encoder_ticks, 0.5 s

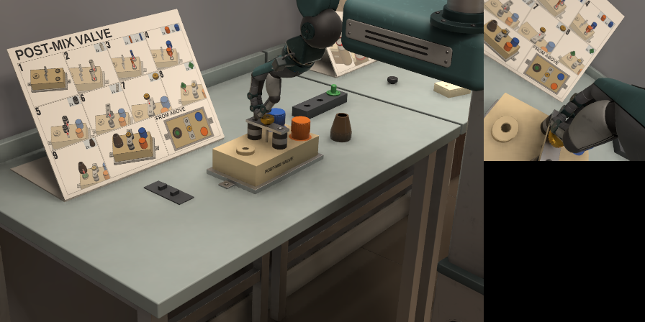R joints -1 63 129 -50 8, 460 31 114, 2 8 -100, 100 -9 1, 0, tips 27 49 117, 22 62 124, 4 65 125. Torso joints 928. Base. Camera -623 1069 731, 67 -60 -43, -67 -75 1
2032,2762,3520,1477,2141,0,27,49,117,22,62,124,4,65,125,928,0,0,2048

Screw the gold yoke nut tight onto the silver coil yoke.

2032,2762,3518,1492,2105,53,5,0,123,21,69,125,4,69,125,928,0,0,2049
